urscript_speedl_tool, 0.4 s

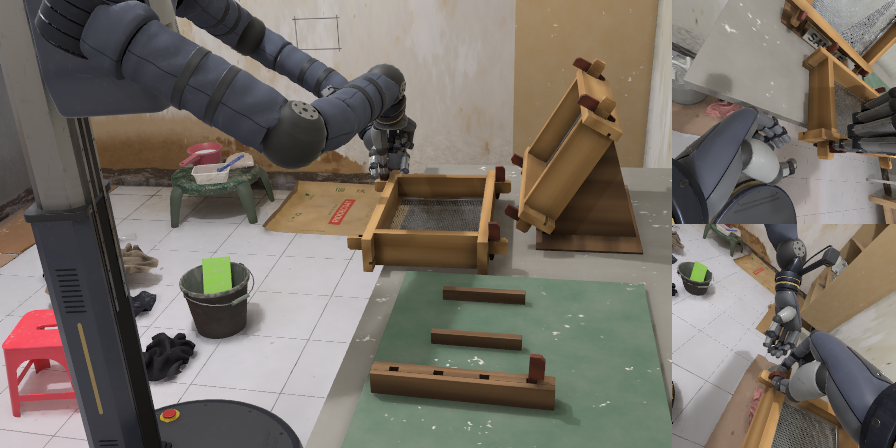R 58 516 1408, -4 100 4, 22 -3 97, 0, tips 16 36 124, 16 55 125, 7 45 63, -10 43 56, -22 41 51. L 58 569 1483, -28 37 -89, -86 -50 6, 24, tips 15 -27 124, 21 -67 125, 4 -66 125, -13 -67 122, -28 -69 109. Camera 1413, -3 41 91, 100 8 0

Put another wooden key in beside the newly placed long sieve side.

speedl(in_tool([0.000, 0.000, 0.002, 0.00, 0.00, 0.00]), a=5) # right
rq_move(255) # right
set_thumb([0.000, 0.000, 0.000]) # right
set_index([0.000, 0.000, 0.000]) # right
set_middle([0.000, 0.000, 0.000]) # right
set_ring([0.000, 0.000, 0.000]) # right
set_little([0.000, 0.000, 0.000]) # right
speedl(in_tool([0.000, 0.000, 0.000, 0.00, 0.00, 0.00]), a=5) # left
rq_move(190) # left
set_thumb([0.000, 0.000, 0.000]) # left
set_index([0.000, 0.000, 0.000]) # left
set_middle([0.000, 0.000, 0.000]) # left
set_ring([0.000, 0.000, 0.000]) # left
set_little([0.000, 0.000, 0.000]) # left
